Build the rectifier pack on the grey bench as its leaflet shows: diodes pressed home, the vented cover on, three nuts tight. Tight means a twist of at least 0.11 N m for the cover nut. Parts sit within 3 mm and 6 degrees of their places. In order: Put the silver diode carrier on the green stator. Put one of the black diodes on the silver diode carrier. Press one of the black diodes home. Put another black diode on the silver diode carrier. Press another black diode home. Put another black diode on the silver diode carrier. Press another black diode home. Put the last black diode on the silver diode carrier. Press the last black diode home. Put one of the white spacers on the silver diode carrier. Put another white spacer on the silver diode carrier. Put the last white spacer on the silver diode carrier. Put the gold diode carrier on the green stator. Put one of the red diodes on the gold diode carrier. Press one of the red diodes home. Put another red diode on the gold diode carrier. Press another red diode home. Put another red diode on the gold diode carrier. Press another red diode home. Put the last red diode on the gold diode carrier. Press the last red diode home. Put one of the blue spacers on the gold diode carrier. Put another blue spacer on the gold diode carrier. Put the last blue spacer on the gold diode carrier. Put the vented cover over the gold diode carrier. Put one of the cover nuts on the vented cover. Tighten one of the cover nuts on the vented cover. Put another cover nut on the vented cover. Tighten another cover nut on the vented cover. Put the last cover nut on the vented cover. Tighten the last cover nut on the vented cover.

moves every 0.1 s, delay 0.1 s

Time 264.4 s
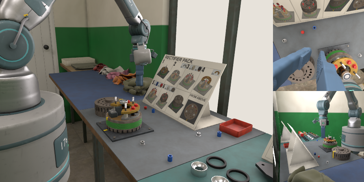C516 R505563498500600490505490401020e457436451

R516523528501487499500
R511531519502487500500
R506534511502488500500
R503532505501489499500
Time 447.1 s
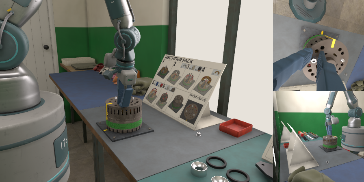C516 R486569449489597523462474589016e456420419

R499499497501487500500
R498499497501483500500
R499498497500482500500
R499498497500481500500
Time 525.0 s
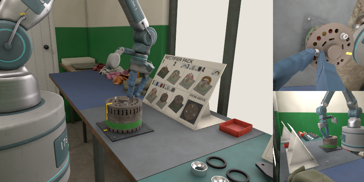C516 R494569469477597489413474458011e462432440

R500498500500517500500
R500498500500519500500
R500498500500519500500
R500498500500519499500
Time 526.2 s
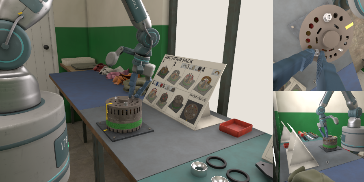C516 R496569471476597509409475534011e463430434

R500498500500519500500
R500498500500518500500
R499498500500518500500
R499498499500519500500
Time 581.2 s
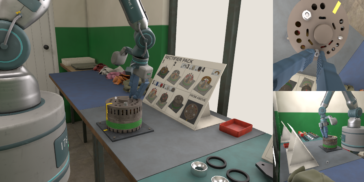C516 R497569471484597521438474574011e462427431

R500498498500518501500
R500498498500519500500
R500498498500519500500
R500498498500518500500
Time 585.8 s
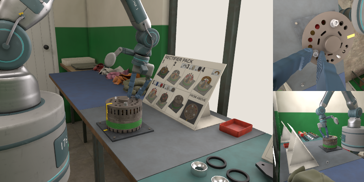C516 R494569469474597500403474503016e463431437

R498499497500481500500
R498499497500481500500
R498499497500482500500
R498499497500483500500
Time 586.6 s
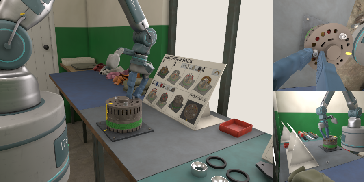C516 R494569468477596488414474456016e462432440

R499499499500500500500
hold
hold
R500499500
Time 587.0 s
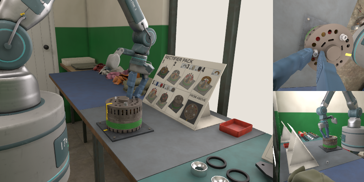C516 R494569468477597487415474455016e462432440

R501499501500500500493
hold
hold
R499499499501500500496
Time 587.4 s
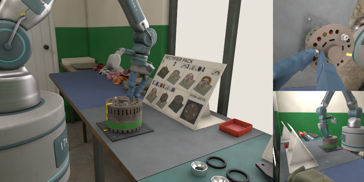C516 R494569469477596487415474455012e462432441

hold
hold
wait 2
R499499499500501499500
R499499500500504499500
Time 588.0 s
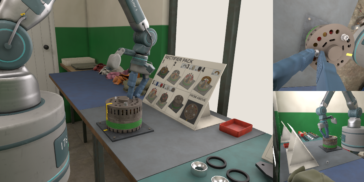C516 R494569469477597488415474455011e462432440

R499499500500509500500
R499499500500514500500
R499499501500517500500
R499499501500518500500
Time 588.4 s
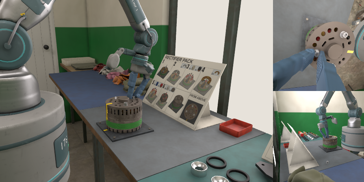C516 R494569469476597490410474466011e462432440

R499499501500518500500
R500499501500518500500
R500499501500519500500
R500499501500519500500
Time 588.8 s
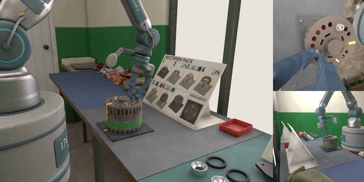C516 R495569470474597497404474491011e463432438

R500499501501518499500
R500499500500518499500
R500499500500519500500
R500499500500519500500
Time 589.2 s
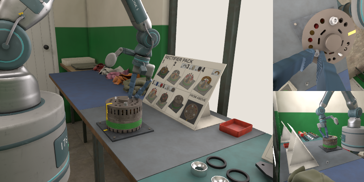C516 R495569470475597505405474518011e463431436

R500499500500519500500
R501499500500518500500
R501499500500518500500
R501499500500518500500
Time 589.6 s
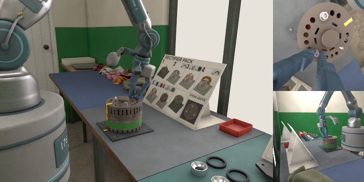C516 R496569471477597511414474543011e463430434

R501499500500518500500
R501499500500519500500
R501499499500519499500
R501498499500518499500
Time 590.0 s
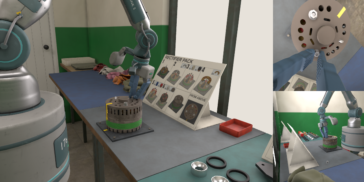C516 R497569471481597517429474565011e463429432

R500498499500518500500
R501498499500518500500
R501498499500518500500
R501498499500519500500
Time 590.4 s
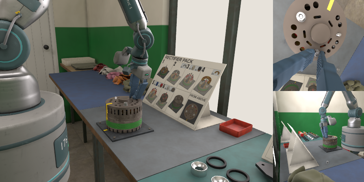C516 R498569471486597522449474582011e461427430

R501498499500519500500
R501498499500518500500
R501498498500518500500
R501498498500518500500
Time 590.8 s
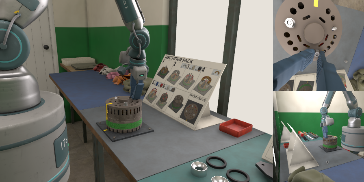C516 R498569470493597525474474593011e460426429

R501498498500518500500
R500498498500515500500
R500498499500511500500
R500498499500506500500
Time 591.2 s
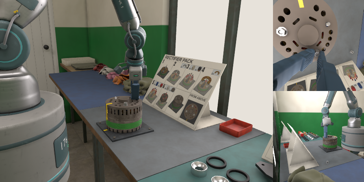C516 R499569470500597526499474596011e458425429

hold
hold
R499498499500500500514
R499498499500500500505
hold
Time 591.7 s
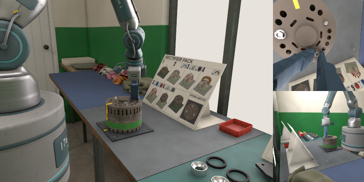C516 R499569470501597526504474596011e458424429

hold
R499499499
hold
R499499500
hold
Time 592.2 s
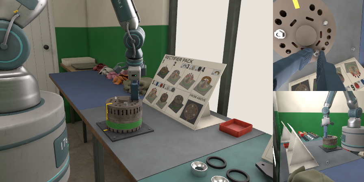C516 R499569470501597526504474596016e458424429

R498499500500497500500
R498499499500493500500
R498498499500489500500
R498498499500485500500
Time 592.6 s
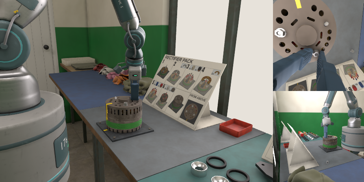C516 R499569470499597526497474597016e458425429

R498498500500482500500
R498499500500482500500
R497499500500482500500
R497498500500481500500
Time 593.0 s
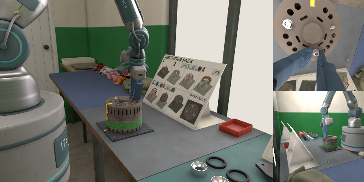C516 R498569471493597525473474593016e459426429

R497498499500481500500
R497499499500482500500
R497499499500482500500
R497499499500482500500
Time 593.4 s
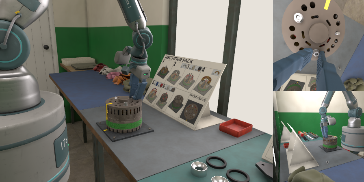C516 R497569471486597522448474582016e461427430

R497499499500481500500
R496499499500481501500
R497498499500482500500
R498498498500482500500
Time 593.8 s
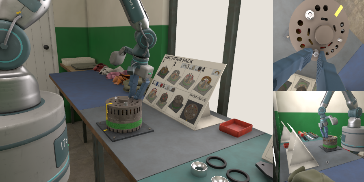C516 R496569471480597517428474564016e462428432

R497499497500482500500
R497499498500482500500
R497499498500482500500
R497499498500481500500
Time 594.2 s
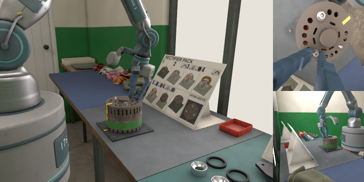C516 R496569471477597511413474542016e463429433

R497499498500481500500
R498499498500482500500
R498499497500482500500
R498499497500482500500
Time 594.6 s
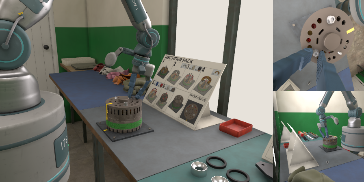C516 R495569470475597504405474517016e463430435

R497498497500482500500
R498498497500482500500
R498499497500481500500
R498499497499481500500
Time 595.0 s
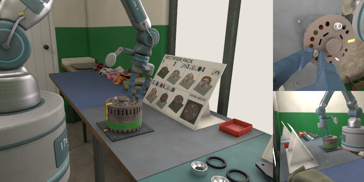C516 R494569469474597498404474490016e463431437

R498499497499482500500
R498499497500482500500
R498499497500484500500
R499499497500487499500
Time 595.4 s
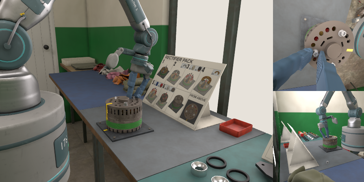C516 R494569468476597490410474464016e462432439

R499499498500491499500
R499499498500496500500
hold
hold
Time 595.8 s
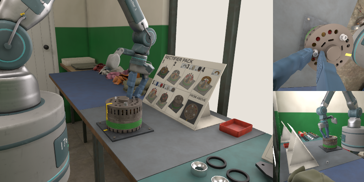C516 R494569468477597488415474455016e462432440

hold
R499499501
R500499502501500500493
hold
R500499499
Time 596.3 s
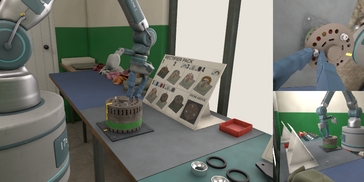C516 R494569469477597488415474455015e462432440

R499499499500500500496
hold
hold
hold
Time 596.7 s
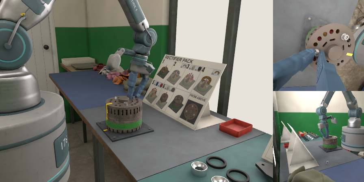C516 R494569469477597488415474455011e462432440

hold
R499499499500501499500
R499499499500504499500
R499499499500507500500
R499499500500511500500
R500499500500513500500
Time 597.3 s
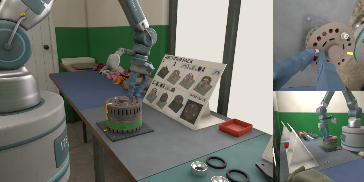C516 R494569469477597489412474460011e462432440

R500499500500514500500
R500499500500515500500
R499499500500515500500
R499499500500514500500
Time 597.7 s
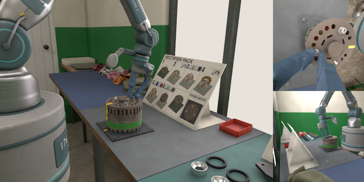C516 R494569470475597494406474479011e463432439

R499499500500514500500
R500499500500515500500
R500499500500515500500
R499499500500515499500
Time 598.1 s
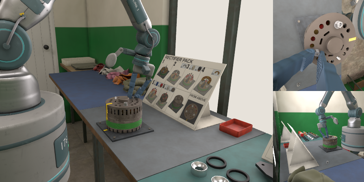C516 R495569470474597500403474499011e464432437

R499499500500515499500
R499499500500514500500
R499499499501514500500
R499499499500515500500
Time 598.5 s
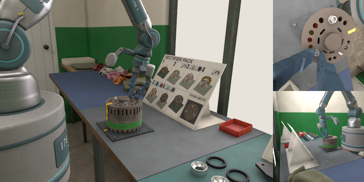C516 R495569470475597505406474520011e464431435

R500499499500515500500
R499499499500515500500
R500499499500514500500
R499499499500514500500
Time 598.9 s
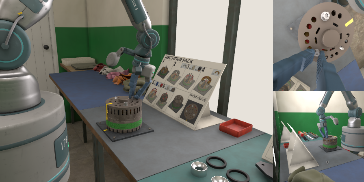C516 R496569471477597511412474541011e463430434

R499499499500515500500
R499499499500515500500
R499499499500515500500
R499499499500515500500
